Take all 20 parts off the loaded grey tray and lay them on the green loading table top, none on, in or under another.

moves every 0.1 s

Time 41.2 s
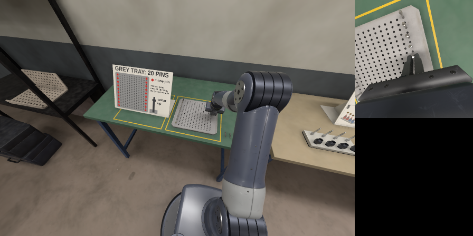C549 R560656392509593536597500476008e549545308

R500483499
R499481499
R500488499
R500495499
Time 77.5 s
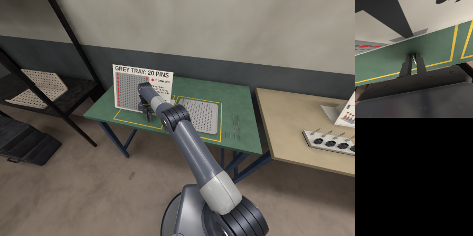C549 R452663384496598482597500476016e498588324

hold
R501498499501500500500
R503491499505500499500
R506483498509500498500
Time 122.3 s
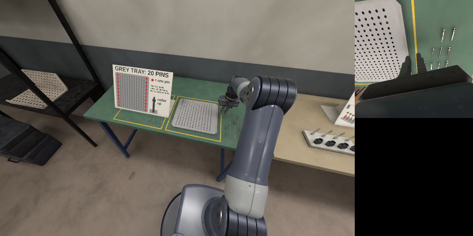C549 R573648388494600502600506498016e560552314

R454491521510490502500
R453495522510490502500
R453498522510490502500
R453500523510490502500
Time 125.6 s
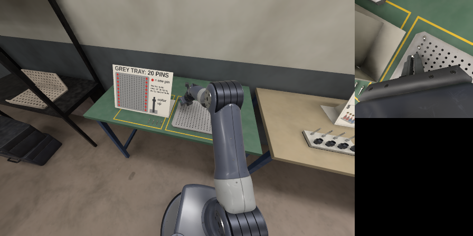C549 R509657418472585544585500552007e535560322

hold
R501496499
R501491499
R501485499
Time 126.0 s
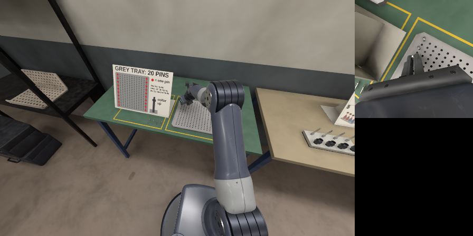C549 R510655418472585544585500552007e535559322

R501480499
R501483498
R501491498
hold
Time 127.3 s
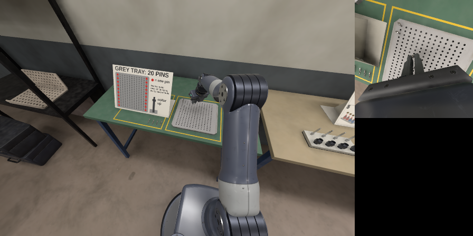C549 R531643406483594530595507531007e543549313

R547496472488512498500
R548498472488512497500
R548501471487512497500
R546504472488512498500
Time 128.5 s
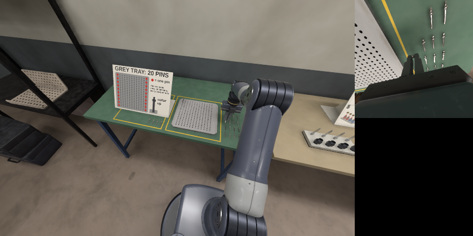C549 R581657378495598483597501476007e564557318

R505512508
R502511509
R501511507
R501507504
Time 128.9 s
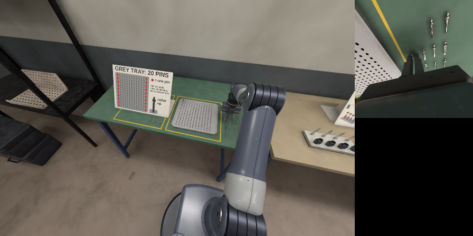C549 R583662382495598482597500476008e565563322

hold
R500500499
hold
hold
hold
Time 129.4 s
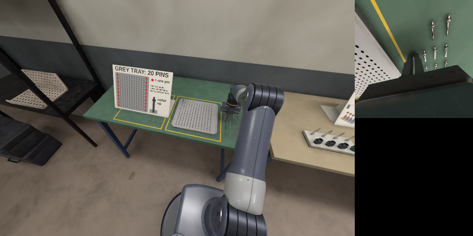C549 R583663382495598483597500476007e565563322

R499500499
hold
hold
hold
R500500499500500500509
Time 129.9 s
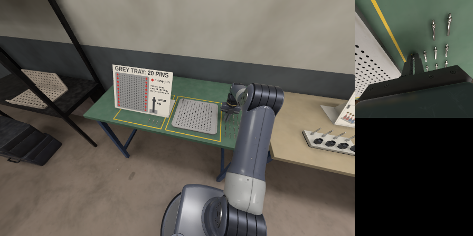C549 R583663382495598483597500476007e565563322

hold
hold
hold
R500494499502499500500
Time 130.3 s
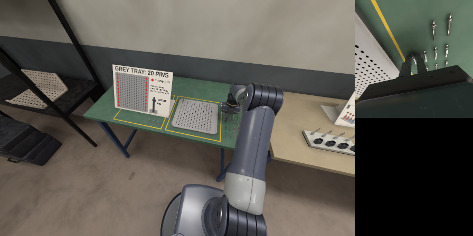C549 R582663382496598483597500476016e565563322

R499486500505496501500
R493477503507492501500
R484470509509490501500
R472471516511490502500
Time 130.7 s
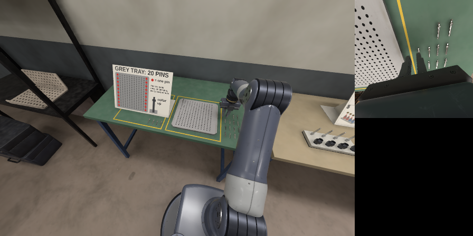C549 R577653386495600494599504488016e562556317

R462478521511489502500
R456485525511489502500
R453490526511489502500
R452494526511489502500
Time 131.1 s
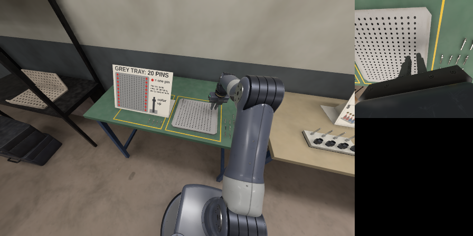C549 R558647397492599510600507507016e554552315

R452498528511489502500
R453501528511489502500
R453502527511489502500
R452502527512489503500
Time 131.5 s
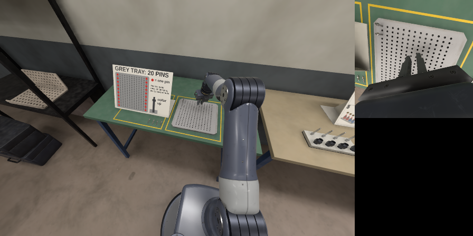C549 R537648410487596524597507524016e545555318

R453503527511489503500
R454504526511489502500
R456505525511489502500
R464504521512489502500
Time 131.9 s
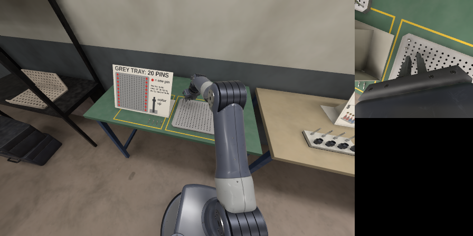C549 R517650421479591536591504542016e538561323

R475504515512489502500
R486503508510491502500
R494502503506494502500
R498502500503497501500
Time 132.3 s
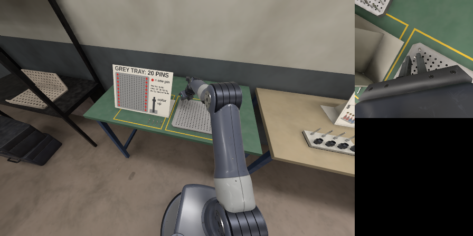C549 R511652425472585544585501552016e535563324

R501500499
hold
hold
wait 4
R501498498
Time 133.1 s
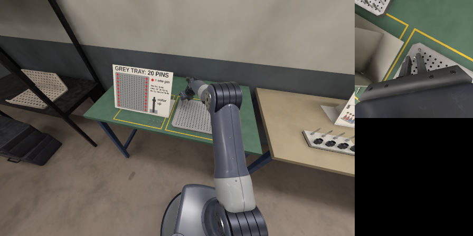C549 R511652425472585544585500552016e536563324

hold
hold
R501499499
R501500499
R501506498
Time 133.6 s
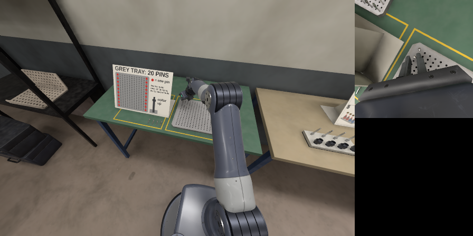C549 R511652425472585544585500552016e536563324

R501512498
R501512498
R501508498
R501503499
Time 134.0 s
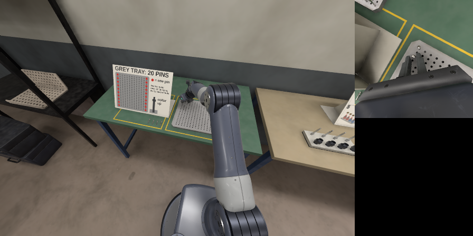C549 R511657425472585544585500552016e536565325

hold
hold
R500498499500501500491
hold
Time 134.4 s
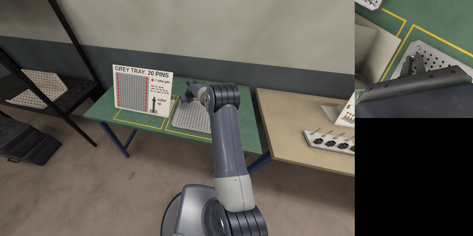C549 R511657425473585544586500552009e536565326

hold
R501499499500500500497
hold
hold
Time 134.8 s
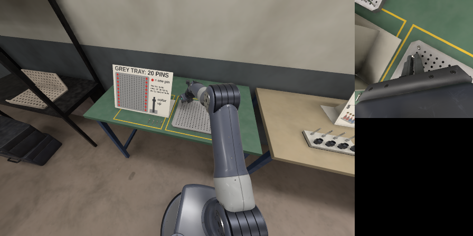C549 R511657425473585544586500552007e535565326

R501498498
R501494498
R500488499
R500482499
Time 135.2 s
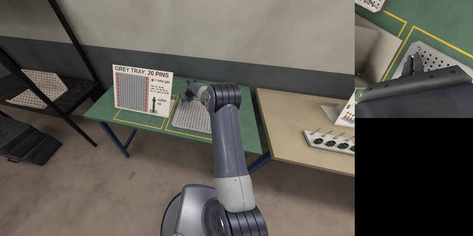C549 R511654425473585544586500552007e536564325

R500480499
R500487499
hold
hold
R501498499
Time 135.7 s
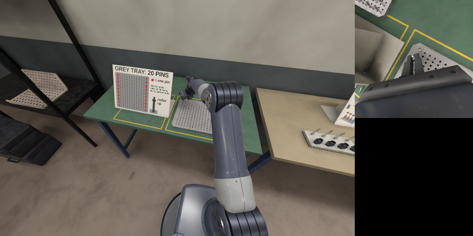C549 R511650425473585544586500552007e536562323

R502497498
R510494495498502500500
R519490491495506500500
R531487486491509499500
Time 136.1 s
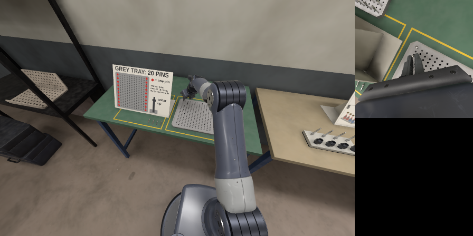C549 R515647423475587542588502548007e537560322

R540486481489511498500
R548488478488512498500
R552491476488512498500
R554494476488512498500
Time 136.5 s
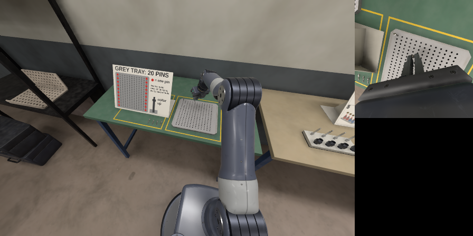C549 R535643414483594530595507531007e544554318

R552495475488512498500
R552498474487512497500
R552501475487512497500
R553505476488512498500
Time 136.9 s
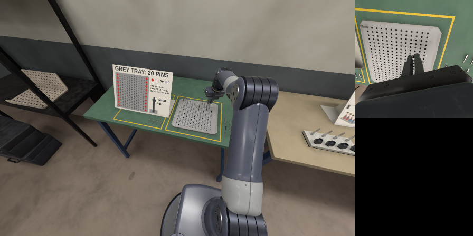C549 R557642403491599514599508512007e553553317

R552509476488512498500
R550514477488512498500
R547519478488512498500
R543521481488512497500
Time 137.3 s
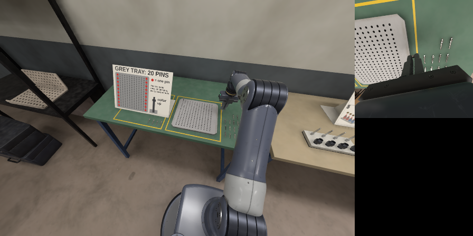C549 R579648394494600498600506492007e562558319

R536522485488512497500
R525520491490510498500
R516518497493507499500
R508514504496504499500
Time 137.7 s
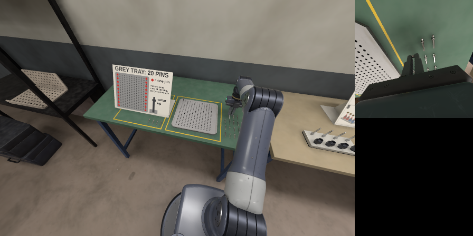C549 R591657390495599484597501477007e569569324

R504513509
R502512509
R502512507
R501506503
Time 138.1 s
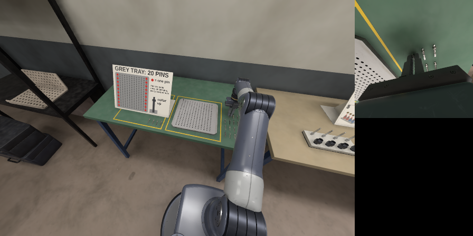C549 R593663394496598482597500476008e570577328

R500502500
hold
hold
R500499499501500500509
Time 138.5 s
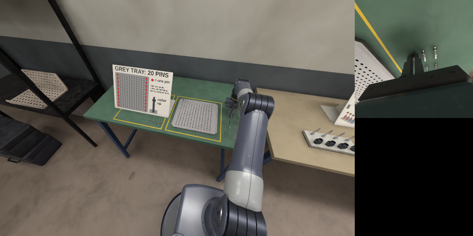C549 R593663394496598482597500476008e570577329

hold
hold
hold
R500495500501498500500
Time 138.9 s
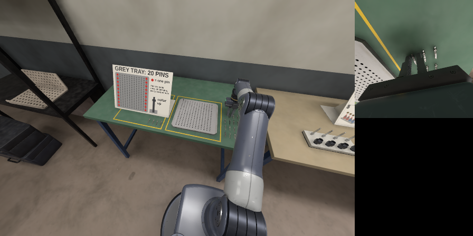C549 R593663394496598483597500476016e570577328

R500488500504496501500
R494479503507493501500
R486470507509491502500
R474471512509491502500
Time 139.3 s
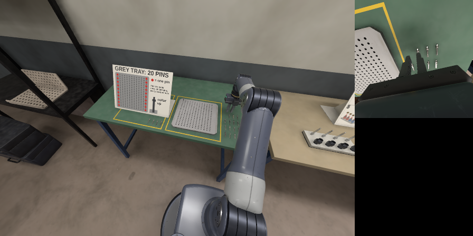C549 R588653397495600493599504487016e568569325

R464478516510491501500
R455486519510490502500
R452490519510490502500
R454494520510490502500
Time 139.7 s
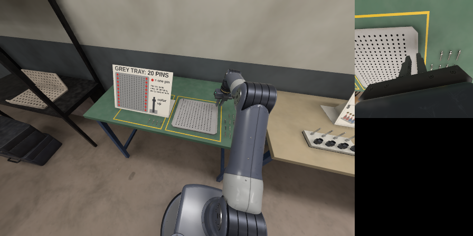C549 R569648405493600507600507503016e559562322

R455495521510490502500
R454496521510490502500
R454497520510490502500
R454498520510490502500
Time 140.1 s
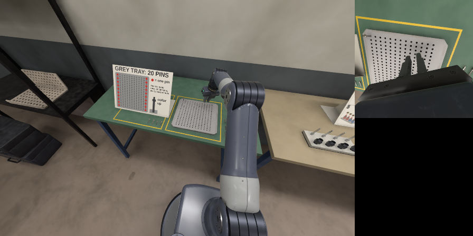C549 R549647415488597520598508519016e551561323

R454499521510491502500
R454501521510491502500
R454502521510490502500
R455503520510490502500
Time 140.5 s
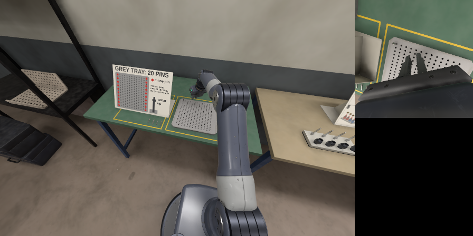C549 R528648425482593532594506535016e542564326

R457504517510490502500
R464504514511490502500
R473504511511490502500
R485503506508492501500
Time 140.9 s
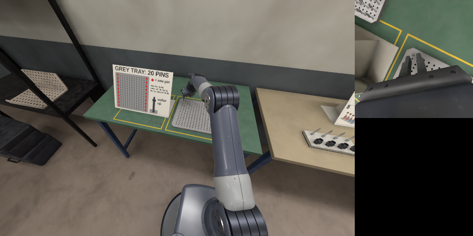C549 R514650431475587542587502549016e537567327

R494502502505495501500
R499500500503497501500
hold
R501499499501500500500
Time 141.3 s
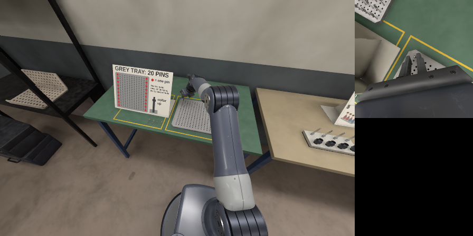C549 R513651431472585544585500552016e537568327

hold
hold
R500507499
R500515499
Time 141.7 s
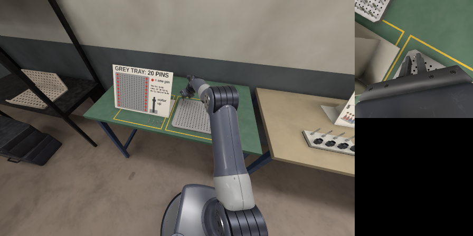C549 R513653431473585545585500552016e536568328

R500515499
R501510499
R501505499
hold
